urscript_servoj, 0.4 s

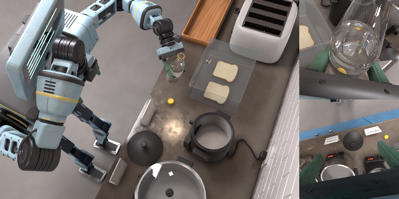R joints 144 8 -67 93 -53 112 -80, 299 10 472, 0 0 -100, 0 100 0, 110. L joints 20 74 1 117 -78 44 -19, 486 339 186, 58 -61 -53, -64 -75 17, 64. Torso joints 452. Camera 781 -332 1367, -26 37 -89, 90 42 -9
servoj([2.5171, 0.1309, -1.1634, 1.6181, -0.9242, 1.9520, -1.4036]) # right
rq_move(0) # right
servoj([0.3436, 1.2977, 0.0243, 2.0389, -1.3671, 0.7658, -0.3343]) # left
rq_move(108) # left
set_torso([0.452])

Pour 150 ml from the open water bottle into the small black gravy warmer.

servoj([2.5172, 0.1328, -1.1622, 1.6195, -0.9234, 1.9520, -1.4027]) # right
servoj([0.8207, 1.0918, -0.3059, 2.0672, -1.6100, 1.0263, 0.0432]) # left
rq_move(131) # left
